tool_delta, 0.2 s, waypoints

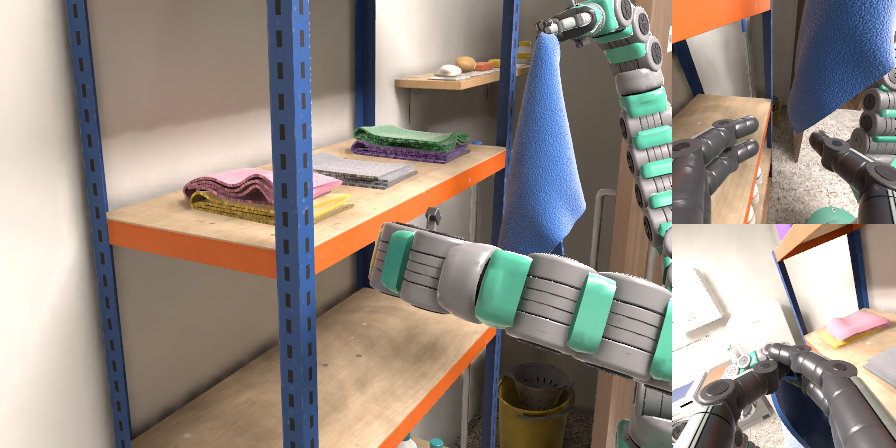R 376 27 1309, -68 10 -73, -68 31 67, 0, tips 0 -1 143, 12 -5 143, -12 5 147. L 194 408 1151, 45 34 82, 88 0 -48, 44, tips 0 31 145, 12 -30 147, -12 -30 147. Camera 1671, 0 28 96, 100 1 0

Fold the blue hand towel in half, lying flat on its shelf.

R500500500t500526482i500482488m500474484 L500500500500500500501t500500500i500500500m500500500
